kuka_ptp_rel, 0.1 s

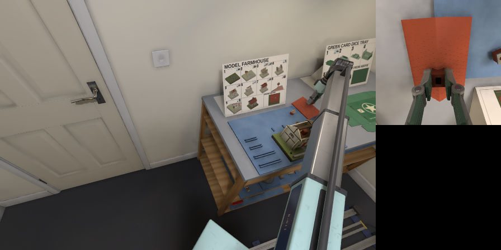R joints -2 93 278 278 2 -95 -51, 1053 52 915, -5 4 -100, -80 59 6, 19. Torso joints 605. Base. Camera 17 215 1590, 51 38 -77, 59 -81 0

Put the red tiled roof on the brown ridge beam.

PTP_REL {A1 0.00, A2 0.86, A3 -0.3, A4 -0.3, A5 0.02, A6 -0.85, A7 0.53}
GRIP(10.9)
